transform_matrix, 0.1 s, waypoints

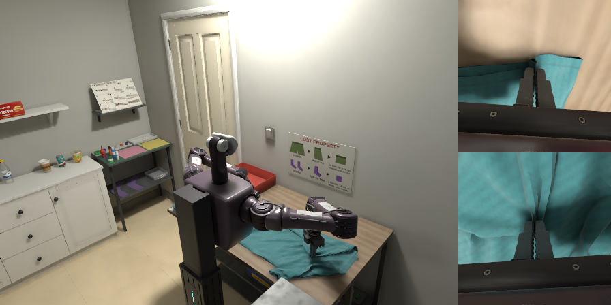R 379 -280 32, 0 0 -100, -42 -91 0, 3. L 499 190 28, 37 -11 -92, 93 0 37, 3. Base. Camera -697 -884 1100, 63 68 -39, 71 -70 -7
right matrix: 0.910 -0.415 -0.002 0.379 -0.415 -0.910 0.000 -0.280 -0.002 0.001 -1.000 0.032; gripper: 0.003
left matrix: 0.040 0.930 0.366 0.499 0.994 -0.002 -0.105 0.190 -0.097 0.368 -0.925 0.028; gripper: 0.003
base: 0.000 0.000 0.000

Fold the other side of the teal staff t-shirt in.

right matrix: 0.914 -0.406 -0.001 0.380 -0.406 -0.914 0.000 -0.280 -0.001 0.001 -1.000 0.032; gripper: 0.000
left matrix: 0.038 0.936 0.351 0.499 0.994 -0.001 -0.106 0.189 -0.098 0.353 -0.930 0.028; gripper: 0.006
